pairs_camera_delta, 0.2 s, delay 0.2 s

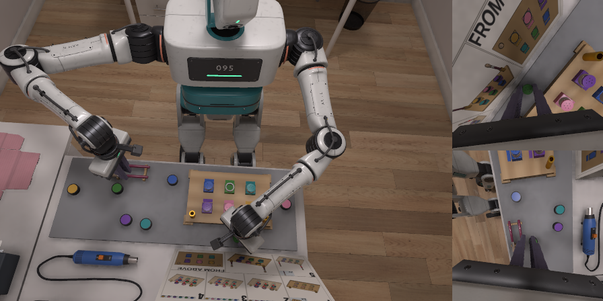R -313 70 903, -5 43 90, -31 85 -43, 13. L 36 281 935, -5 43 90, -67 -69 29, 28. Base. Camera 989, 5 -43 -90

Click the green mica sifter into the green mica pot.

R: rotation rx=-0.1 ry=+0.0 rz=+0.0 | L: position x=+0 y=-16 z=-16 grip=-10 | base forward=+0 left=+0 turn_left=+0.0
